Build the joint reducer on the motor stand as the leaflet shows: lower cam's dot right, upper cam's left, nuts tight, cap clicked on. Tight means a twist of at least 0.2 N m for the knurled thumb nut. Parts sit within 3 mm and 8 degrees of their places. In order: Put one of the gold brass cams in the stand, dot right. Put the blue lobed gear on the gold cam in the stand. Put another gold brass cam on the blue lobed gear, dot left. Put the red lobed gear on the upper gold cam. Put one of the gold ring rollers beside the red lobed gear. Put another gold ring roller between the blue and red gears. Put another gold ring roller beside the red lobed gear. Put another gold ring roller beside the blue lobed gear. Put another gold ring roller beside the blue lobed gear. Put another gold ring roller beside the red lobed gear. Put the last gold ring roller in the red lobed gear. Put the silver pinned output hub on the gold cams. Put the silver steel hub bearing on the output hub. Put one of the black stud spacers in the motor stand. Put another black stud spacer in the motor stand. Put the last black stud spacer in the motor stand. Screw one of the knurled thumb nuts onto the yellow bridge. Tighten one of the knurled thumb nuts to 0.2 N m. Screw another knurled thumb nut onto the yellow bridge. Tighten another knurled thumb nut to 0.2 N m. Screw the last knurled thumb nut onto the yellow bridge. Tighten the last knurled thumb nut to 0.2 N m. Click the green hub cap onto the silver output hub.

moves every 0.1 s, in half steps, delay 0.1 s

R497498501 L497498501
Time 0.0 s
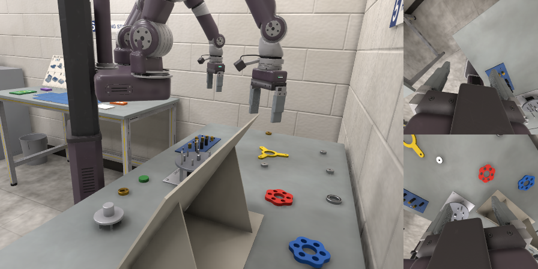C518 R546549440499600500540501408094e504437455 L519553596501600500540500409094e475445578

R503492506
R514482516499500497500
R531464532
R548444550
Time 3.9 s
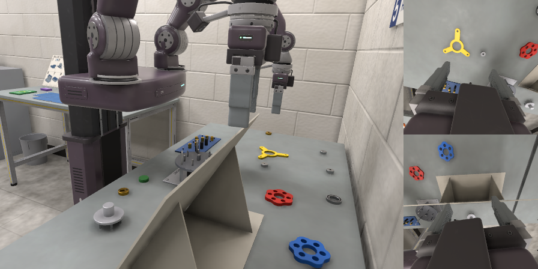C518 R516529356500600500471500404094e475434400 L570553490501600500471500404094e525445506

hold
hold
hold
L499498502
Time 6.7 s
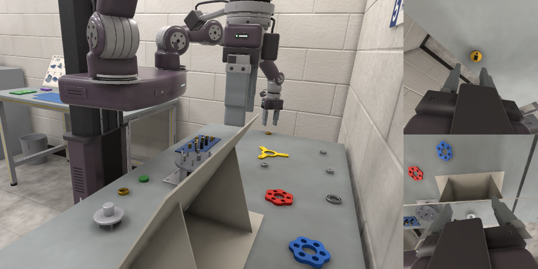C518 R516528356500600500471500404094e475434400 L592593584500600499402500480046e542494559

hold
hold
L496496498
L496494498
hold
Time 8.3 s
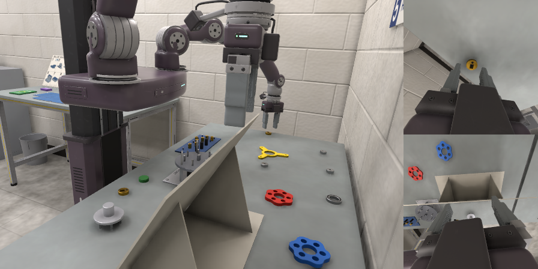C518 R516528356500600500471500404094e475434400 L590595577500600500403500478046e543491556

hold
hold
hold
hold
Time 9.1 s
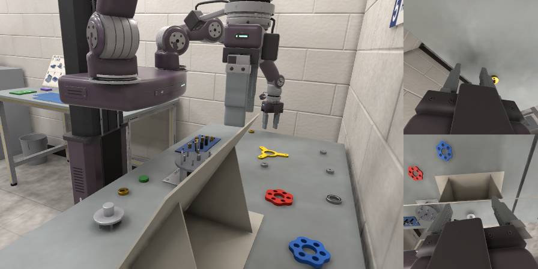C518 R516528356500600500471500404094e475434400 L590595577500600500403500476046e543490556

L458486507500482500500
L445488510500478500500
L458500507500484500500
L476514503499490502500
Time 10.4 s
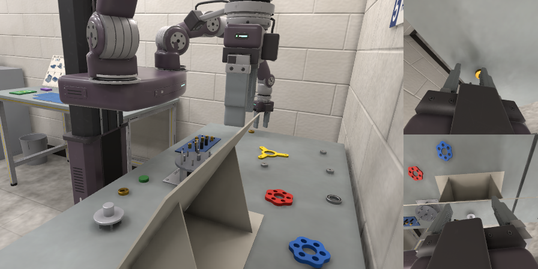C518 R516528356500600500471500404094e475434400 L579595580500600500408500462046e539484559

L460486508500492500500
L450490510500490500500
L462502508500492500500
L480512503500496500500
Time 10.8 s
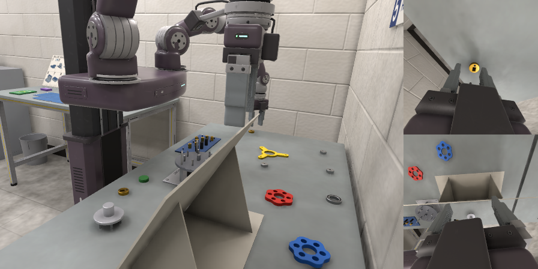C518 R516528356500600500471500404094e475434400 L571593582500600500410500456046e536479561

L491512500
hold
hold
hold
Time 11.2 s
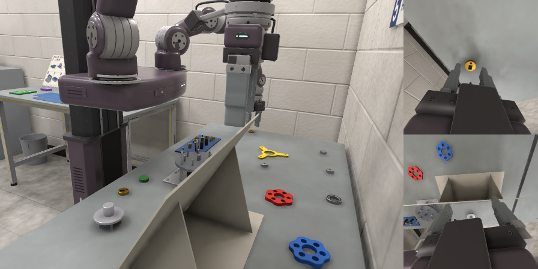C518 R516528356500600500471500404094e475434400 L569595582500600500411500455046e536480562

hold
hold
L498498499
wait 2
L498512499500494500500
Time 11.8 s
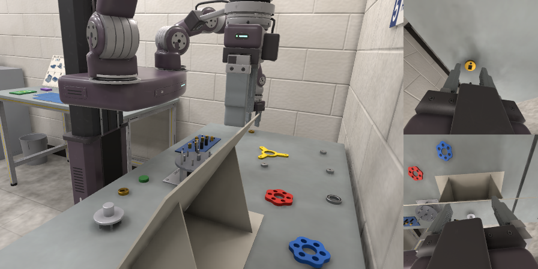C518 R516528356500600500471500404094e475434400 L569595582500600500411500455046e536480562

L499524502500490500500
L499528502500492500500
L500526500
L498516499
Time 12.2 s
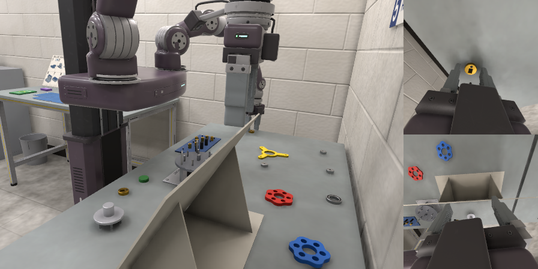C518 R516528356500600500471500404094e475434400 L569601582499600500413499451046e537486562

hold
hold
L498498499501500498460
L498498499501500498460
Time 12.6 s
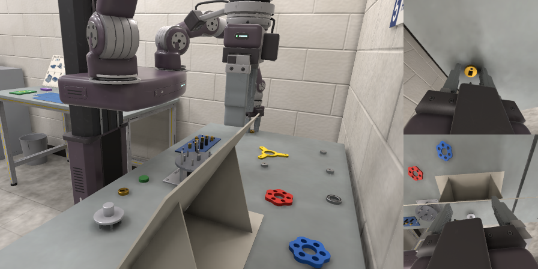C518 R516528356500600500471500404094e475434400 L570602582500600500413500451038e537486562

L498498499500500500462
hold
hold
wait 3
L496484495
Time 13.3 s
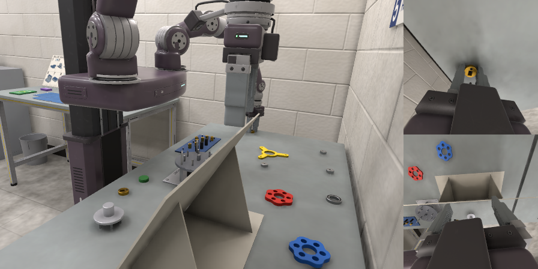C518 R516528356500600500471500404094e475434400 L570602582500600500413500451029e537487562

L489470486500502500500
L476460459500508500500
L463456431500514500500
L454458411500520500500
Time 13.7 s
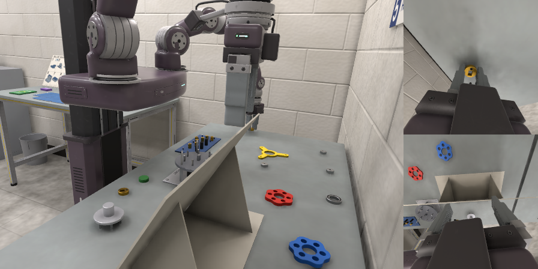C518 R516528357500600500471500404094e475434400 L566596576501600501411501454029e535476558

L448462401499522502500
L445464397499522502500
L445466397497522501500
L445470397497522501500
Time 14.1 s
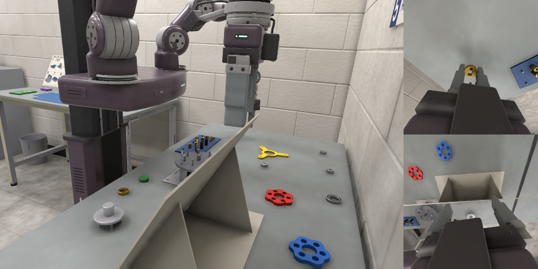C518 R516528356500600500471500404094e475434400 L555588554501600501405501469029e533463544

L445472397499522502500
L443472396499522502500
L443474396497522501500
L443476396497522501500
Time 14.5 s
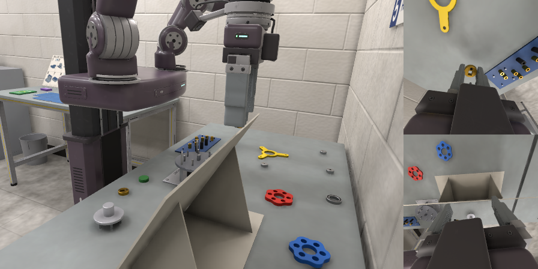C518 R516528356500600500471500404094e475434400 L543582532501600501401501485029e529455528

Re500498500 L443476396499522502500e468476414
L443478396501522503500e457478410
Re500502500 L443478396501524503500e446480413
L447478398500524500500e441482418
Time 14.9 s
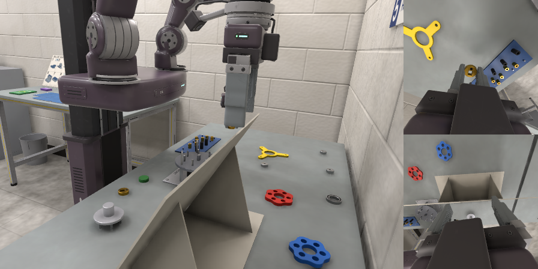C518 R516528356500600500471500404094e475434400 L531577509500600500400500502029e520450509

Re501498498 L447478398500522500500e435484426
L445478397500522500500e428486434
Re500500500 L446480395500522500500e433488438
L444482395499522502500
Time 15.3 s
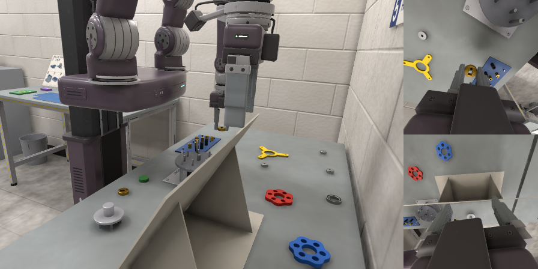C518 R516528356500600500471500404094e475434400 L520573489501600501401501517029e508447497

L444484395496522503500
L447488403496522503500
L453490413496520503500
L462494431499514502500
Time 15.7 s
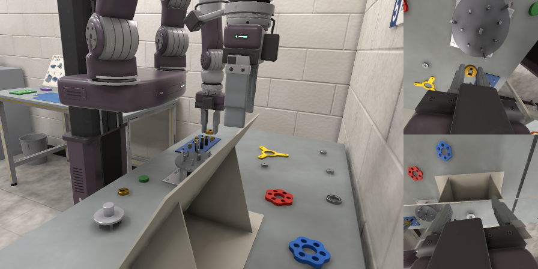C518 R516528356500600500471500404094e475434400 L507569465501600501406501534029e494446483

L472498450499510502500
L483502468497508501500
L490504484
L497502494
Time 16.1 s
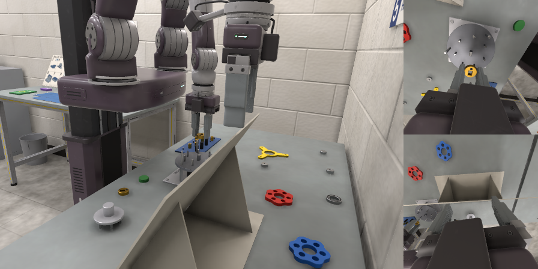C518 R516528356500600500471500404094e475434400 L502569455501600501409500541029e491448479

L498500499
hold
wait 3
L500500504
hold
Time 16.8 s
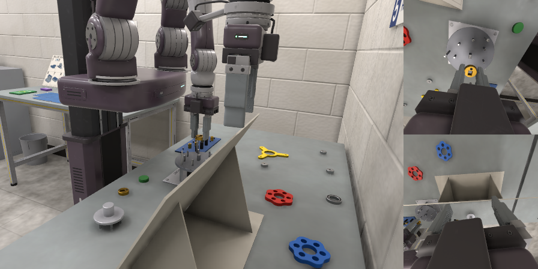C518 R516528356500600500471500404094e475434400 L502570454500600500409500541029e491448478

hold
hold
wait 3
L497498494
L496498487500498500500
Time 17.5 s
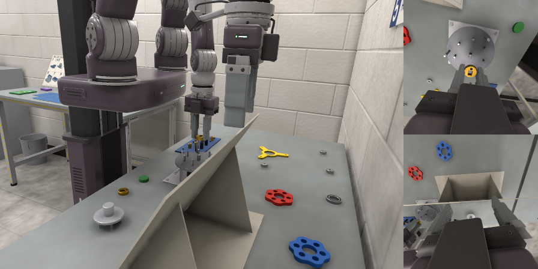C518 R516528356500600500471500404094e475434400 L502570454500600500409500541029e491448478

L496498482
L495498484500498500500
L496498491
hold
